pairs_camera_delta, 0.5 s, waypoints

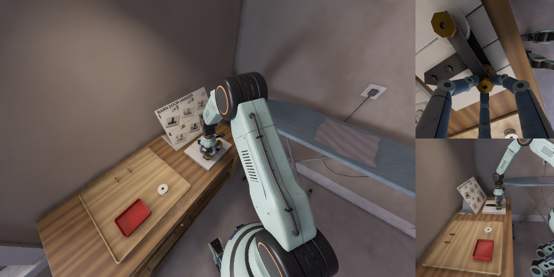R 4 81 870, 0 66 75, -18 74 -65, 26, tips 0 -20 147, 18 11 147, -19 10 147. Base. Camera 790, 0 -66 -75

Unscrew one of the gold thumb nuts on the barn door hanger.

position x=+0 y=+0 z=+0 grip=+9 thumb thumb_x=+0 thumb_y=-5 thumb_z=+0 index index_x=+4 index_y=+2 index_z=+0 middle middle_x=-4 middle_y=+2 middle_z=+0 | base forward=+0 left=+0 turn_left=+0.0
